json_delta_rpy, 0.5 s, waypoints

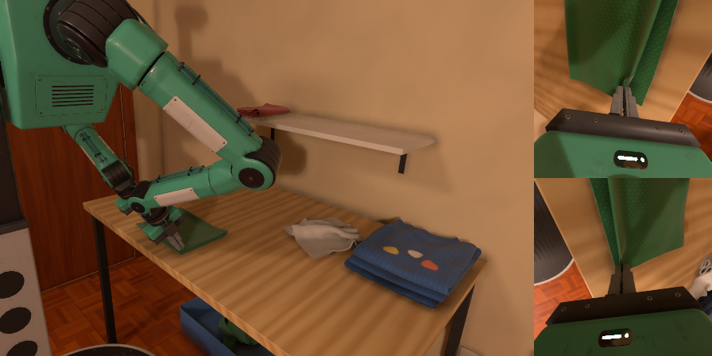R 309 -105 28, 47 -1 -88, 88 0 47, 3. L 335 136 29, 46 0 -89, -89 0 -46, 3. Base. Camera -225 -965 584, 69 65 -32, 69 -72 4

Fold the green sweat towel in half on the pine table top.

{"right": {"position": {"x": 1.2, "y": -0.9, "z": -0.8}, "rotation": {"roll": -0.1, "pitch": -0.3, "yaw": 0.0}, "grip": 0.00}, "left": {"position": {"x": -3.3, "y": 0.8, "z": -0.7}, "rotation": {"roll": 0.1, "pitch": -0.1, "yaw": 0.0}, "grip": 0.01}, "base": {"forward": 0.2, "left": 0.0, "turn_left": 0.0}}
